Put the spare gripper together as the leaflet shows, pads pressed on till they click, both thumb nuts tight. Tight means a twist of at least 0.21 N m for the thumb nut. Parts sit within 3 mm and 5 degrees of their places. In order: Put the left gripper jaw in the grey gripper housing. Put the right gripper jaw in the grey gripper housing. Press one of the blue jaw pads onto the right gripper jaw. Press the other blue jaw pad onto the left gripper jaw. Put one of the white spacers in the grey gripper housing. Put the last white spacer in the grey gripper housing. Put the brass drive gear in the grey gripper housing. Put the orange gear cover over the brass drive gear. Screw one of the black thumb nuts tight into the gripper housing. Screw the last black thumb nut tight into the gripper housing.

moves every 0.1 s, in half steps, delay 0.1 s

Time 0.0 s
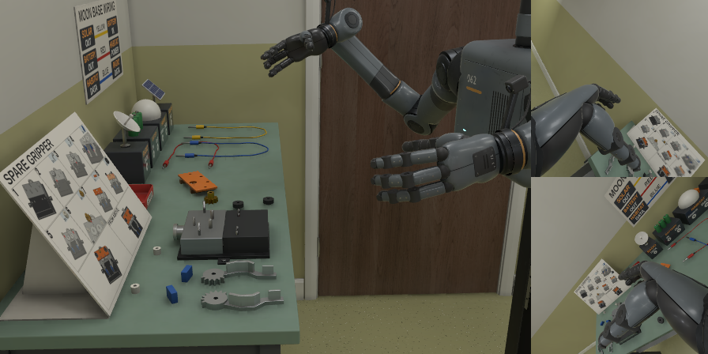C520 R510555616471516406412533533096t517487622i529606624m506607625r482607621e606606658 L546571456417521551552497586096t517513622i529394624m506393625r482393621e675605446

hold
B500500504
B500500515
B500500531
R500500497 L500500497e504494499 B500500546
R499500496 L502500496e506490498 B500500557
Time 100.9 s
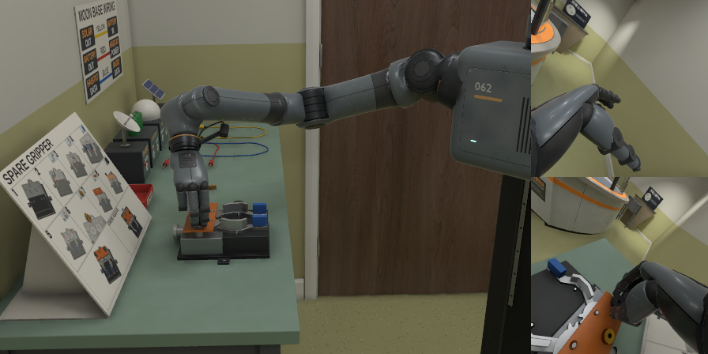C520 R462623527501600496518496402019t517527624i525562624m506563625r486543556e525587604 L603571422402522504503497600096t517513622i529394623m506393625r482393621e720605476

R500504500
R500504500500506500500
R500502500500538500500t502521494m500489495
R500502500502574499500t503523493i499489497m500488495
R500502500500590500500t503526491i499488496m500486494
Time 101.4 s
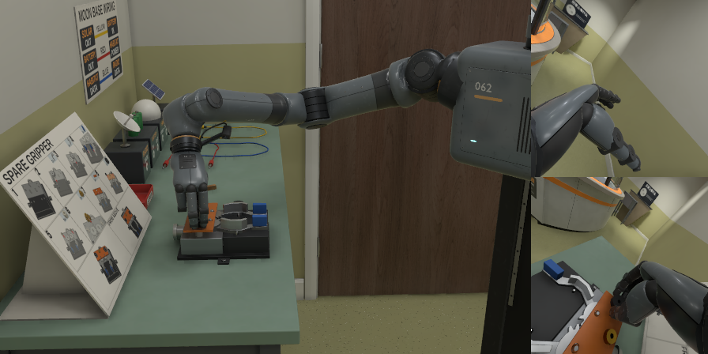C520 R462624527501600496506496400019t516528624i525562624m506563625r486543556e526587607 L603571422402522504503497600096t517513622i529394623m506393625r482393621e720605476

R500502500498594501500t504527491i499487496e534500553
R502502499498594501500i499487495
R500502497498588501500
R500500497498556501500
hold
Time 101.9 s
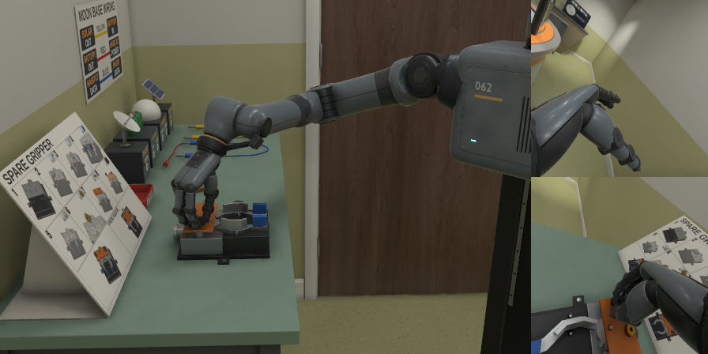C520 R462624527498600496427496432018t516528624i525561624m506563625r486543556e533588618 L603571422402521504503497600096t517513622i529394623m506393625r482393621e720605476

R502500499498504501500
Rt504523492i499489496m500487494
R500500500t503519494i499492497m500489495
R499500496t502514496i500494498m500492497
R496502480503500497500t501505499i500498499m500497499
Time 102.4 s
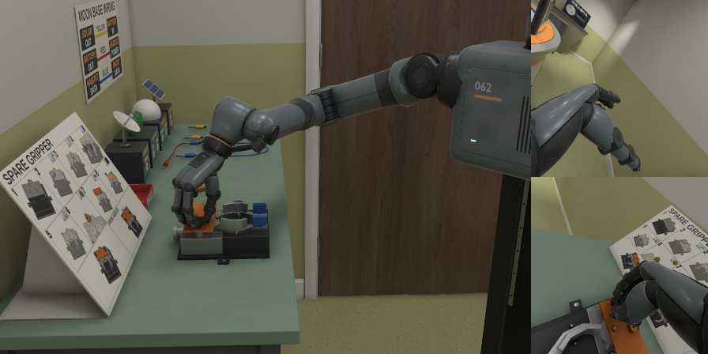C520 R462624527497600495424495435018t516528624i525562624m506563625r486543556e534589618 L603571422402522504503497600096t517513622i529394623m506393625r482393621e720605476

R493504464506500495500t500501500i500501500m500501500
R486504455t501501500i500503501m500503501
R474502454t501503500i500504501m500504501
R463500474t500505499i500504500m500504500 L497502497
R457500499t499501499i501507500m500506500r500499502
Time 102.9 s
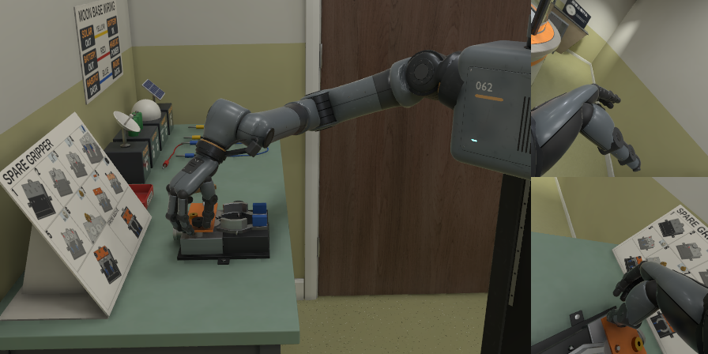C520 R460624519500600498424499435027t517520625i525563625m506564625r486543556e529590609 L604571422402521504503497600096t517513622i529394623m506393625r482393621e720605476

R468500521t500495499i501510500m500509500r500499505
R480498535m500507500r500500506
R498500541501500502500t499493500r500499505 L498500501
R516504541t498490501r500499505
R533504527t498487501r500499504
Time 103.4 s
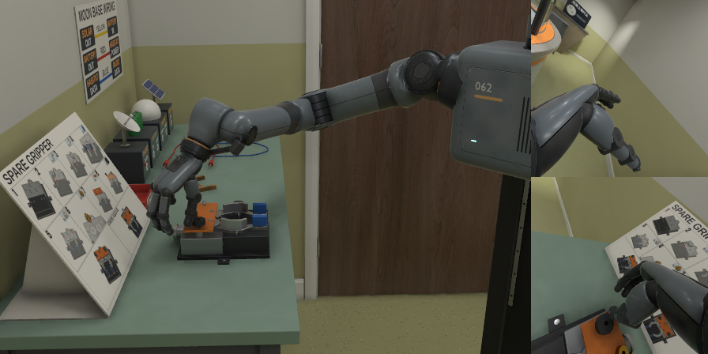C520 R452623522499600498424498435029t518528622i526573625m506573625r487542562e528589609 L603571421402522504503496600096t517513622i529394623m506393625r482393621e720605476

R546506508t500484502
R541502481t503486501r500500502
R528498461 L505500496
R504500458t502502500
R483502464t501506500 L500500500
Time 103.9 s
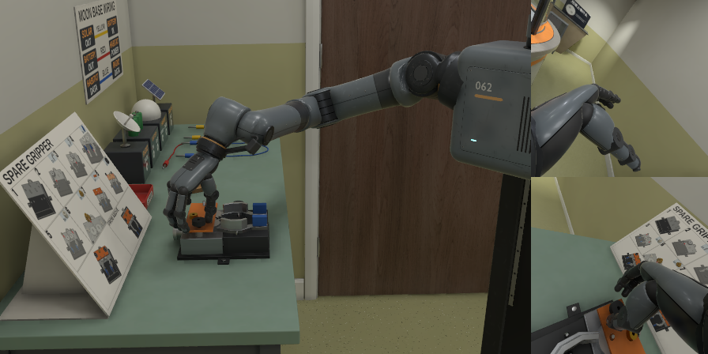C520 R460624523499600499424499435045t516513623i526574625m506574625r487541567e531589613 L603571422402521504503497600096t517513622i529394623m506393625r482393621e720605476

R469500482t500508500
R462498501t499508500 L500500500
R465498521t497508500
R475502536t495505500
R495504544
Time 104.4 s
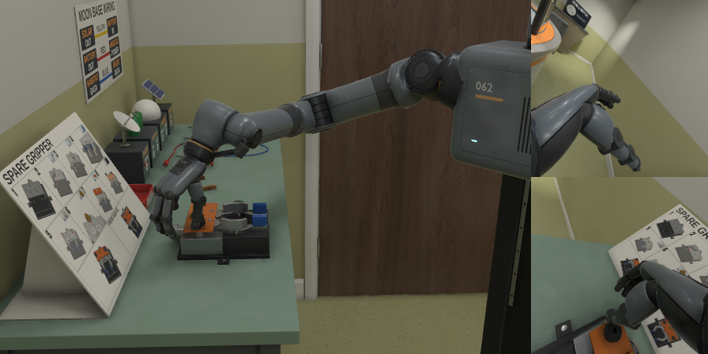C520 R454624518500600499424499435035t520523624i526574625m506574625r487541567e527590606 L604571421402521504503496600096t517513622i529394623m506393625r482393621e720605476

R515504542t495496500 L498498504
R533504527t497491501
R544504505t499488501
R540502482t502488501
R529500463t505491501
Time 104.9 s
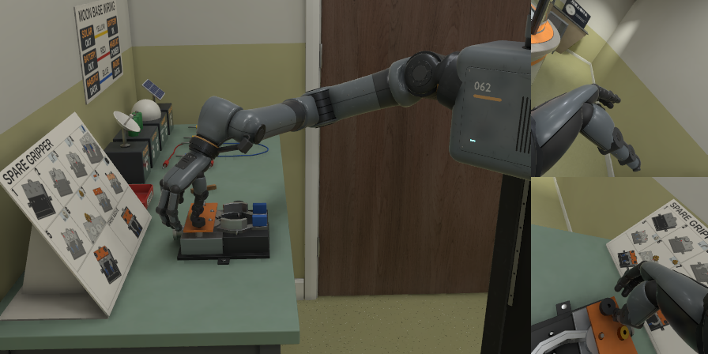C520 R458624527499600499424499435036t510521623i526574625m506574625r487541567e531589614 L603571422402522504504497600096t517513622i529394623m506393625r482393621e720605476

R507500455t507496501 L503502497
R487500459t507502501 L502502496
R469500476t505506500
R461500496t502509500
R467500520t500508499
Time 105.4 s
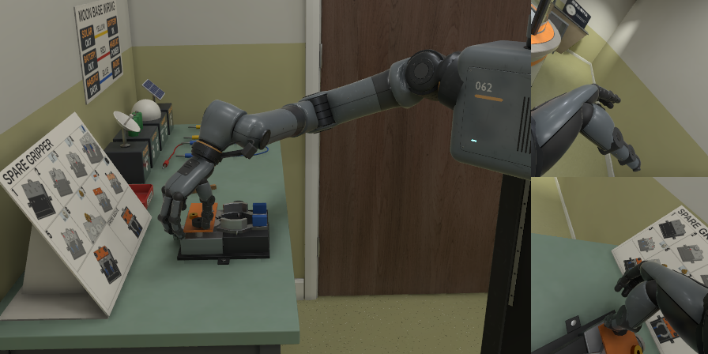C520 R457624518500600499424499435045t519513624i526574625m506574625r487541567e528590607 L604571421402521504503497600096t517513622i529394623m506393625r482393621e720605476

R477500538t497507499 L497498503
R496500548t495503499 L497498505
R514504545t494498500
R533506530t494491502 L500498503
R543506508t496486503
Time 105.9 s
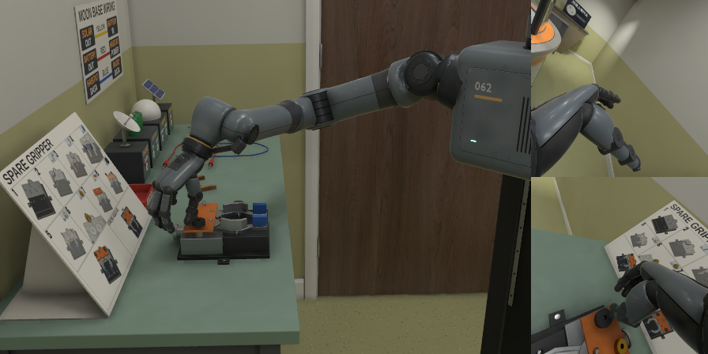C520 R453623525499600498424498435025t518533621i526574625m506574625r487541567e529588611 L603571422402522504503497600096t517513622i529394623m506393625r482393621e720605476

R543506483t500482503
R533504462t503484502 L506500498
R510500453t507492501 L506502495
R487500456t507499501
R469500476t506505500 Le506494501
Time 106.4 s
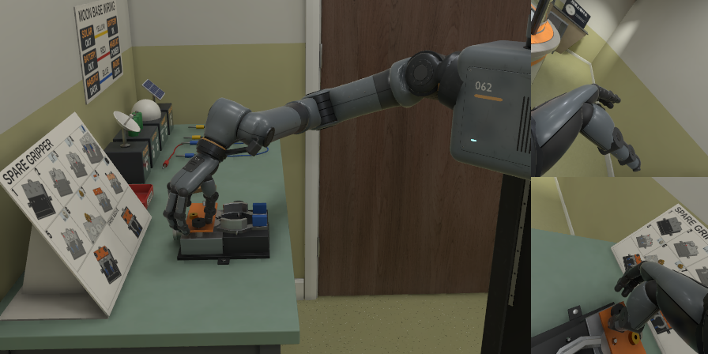C520 R460624521499600499424499435047t513510624i526574625m506574625r487541567e530590611 L604570422402521504504497600096t517513622i529394623m506393625r482393621e720605476

R462500498t503509500
R467500520t500511500
R475500539t497510499 L497500503
R494502546t496506499
R513504547t494499500e517486543 L497498505
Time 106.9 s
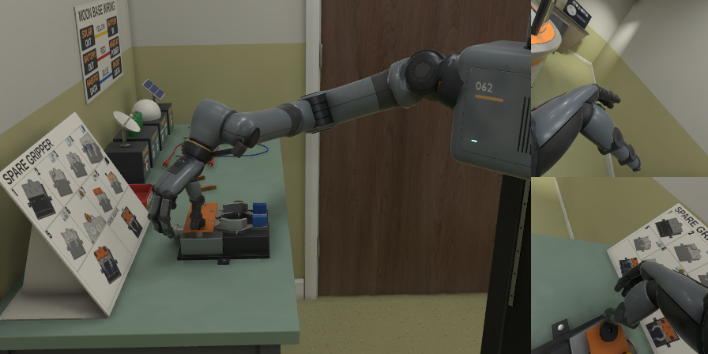C520 R453624520499600498424499435034t524523624i526574625m506574625r487541567e527590607 L604571421402521504503496600096t517513622i529394623m506393625r482393621e721604476

R531506531t493493501e519488541 L498496504
R543506511t493486503
R544506487t496479504
R537508466t499475504 L507500499
R521512456t503474504
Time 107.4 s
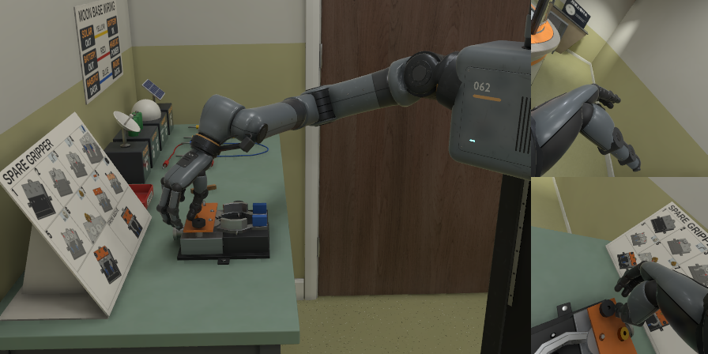C520 R457622525498600499424498436027t507531621i526574625m506574625r487541567e530588613 L602570422402522504504497600096t517513622i529394623m506393625r482393621e720604476

R498516454t508483502 L503502495
R474518472t510491501 L499502496
R467516491t513500501 L496502498
R470514514t515510502
R476514528t512518501
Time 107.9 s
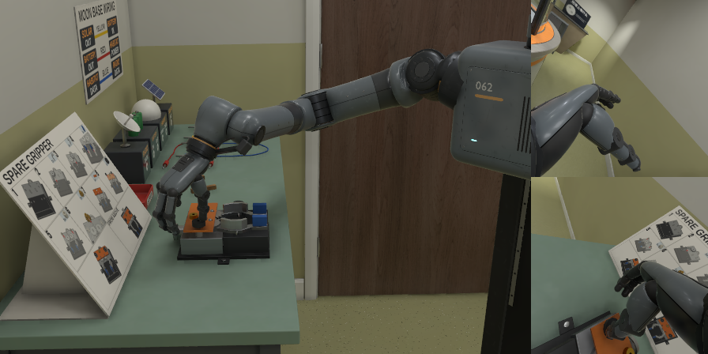C520 R455622519500600500424500435059t512498623i526574625m506574625r487541567e527589606 L604570422402521504503497600096t517513622i529394623m506393625r482393621e721604476

R493516535t507522501
R511516535t504526500 L493500498
R526518525t498526499 L493500501
R532520513t496522498
R521520503t495516498 L493500501
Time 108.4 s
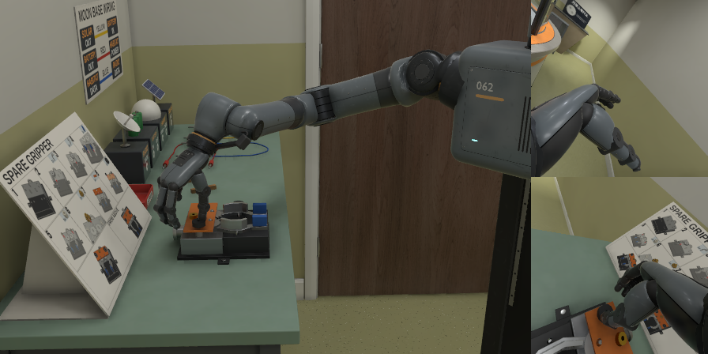C520 R457622526500600499424499435038t524519624i526574625m506574625r487541567e530587614 L604571422402521504503497600096t517513622i529394623m506393625r482393621e721604476

R508518501t497510498
R500518497t498506499
Rt498504499 L497502497
Rt498503500
Rt498502500
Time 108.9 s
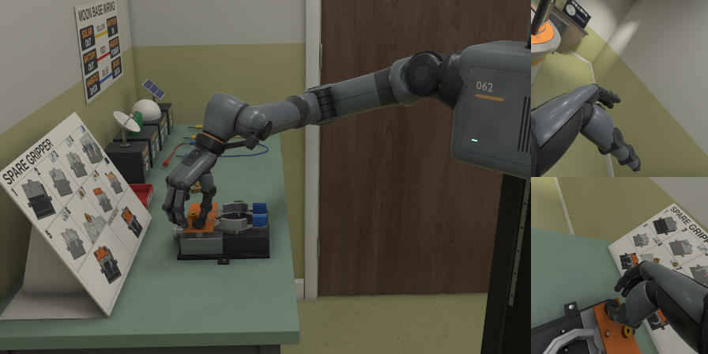C520 R459622526500600499424499435032t519526623i526574625m506574625r487541567e531587614 L604571422402521504503497600096t517513622i529394623m506393625r482393621e721604476

R498518501t498501500 L494500499
R504516502t498500500
R508516504500494500500t498499500 L494500499
R511516507500472500500t499497501
R512516508500446500500t500495501
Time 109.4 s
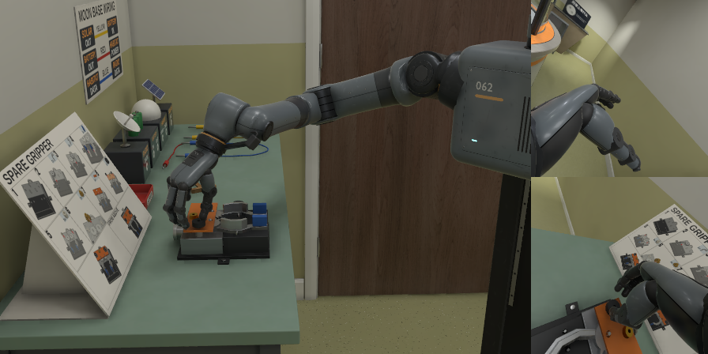C520 R460622526499600499425499434030t516527622i526574625m506574625r487541567e531587615 L604571422402521504503497600096t517513622i529394623m506393625r482393621e721604476

R509516508500434500500t500492502
R505516506502430499500t500489502
R501516504500430497500t499487503
R503518503500434497500t499485503
R503518503499458498500t498484502
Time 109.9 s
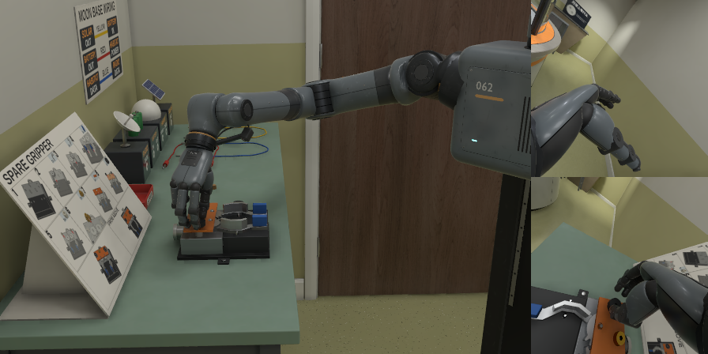C520 R462622526499600499473498404028t518529622i526574625m506574625r487541567e529584613 L604571422402521504503497600096t517513622i529394623m506393625r482393621e721604476

R501520507t498483502 L496500501
R501520510502498499500t498483502
Rt499482502
R498514504t499490500
Rt501505499
